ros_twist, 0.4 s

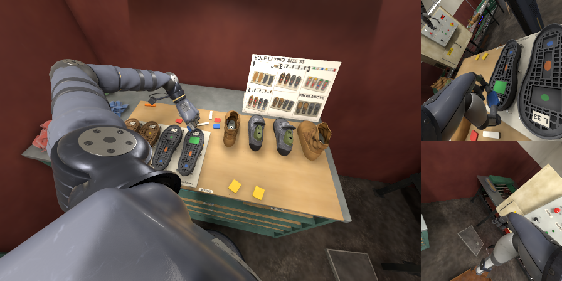R 422 -421 364, 0 0 -100, 91 -42 0, 96, tips 15 -12 123, 21 106 124, 4 106 125, -13 107 122, -28 104 102. L 384 460 83, 14 -8 -99, 19 98 -6, 18, tips 17 -23 107, 17 -68 108, 6 -45 64, -10 -42 58, -22 -42 52. Base. Head 45 53. Camera 103 52 642, 42 42 -80, 70 -71 0

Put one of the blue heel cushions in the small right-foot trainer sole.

right_twist: {linear: {x: 0.000, y: 0.000, z: 0.000}, angular: {x: 0.00, y: 0.00, z: 0.00}}
right_gripper: {position: 0.096}
right_thumb: {thumb_x: 0.000, thumb_y: 0.000, thumb_z: 0.000}
right_index: {index_x: 0.000, index_y: 0.000, index_z: 0.000}
right_middle: {middle_x: 0.000, middle_y: 0.000, middle_z: 0.000}
right_ring: {ring_x: 0.000, ring_y: 0.000, ring_z: 0.000}
right_little: {little_x: 0.000, little_y: 0.000, little_z: 0.000}
left_twist: {linear: {x: -0.181, y: -0.160, z: 0.001}, angular: {x: -0.02, y: 0.19, z: -1.06}}
left_gripper: {position: 0.003}
left_thumb: {thumb_x: 0.000, thumb_y: 0.000, thumb_z: 0.000}
left_index: {index_x: 0.000, index_y: 0.000, index_z: 0.000}
left_middle: {middle_x: 0.000, middle_y: 0.000, middle_z: 0.000}
left_ring: {ring_x: 0.000, ring_y: 0.000, ring_z: 0.000}
left_little: {little_x: 0.000, little_y: 0.000, little_z: 0.000}
cmd_vel: {linear: {x: 0.000, y: 0.000}, angular: {z: 0.000}}
head: {pan: 0.00, tilt: 0.00}
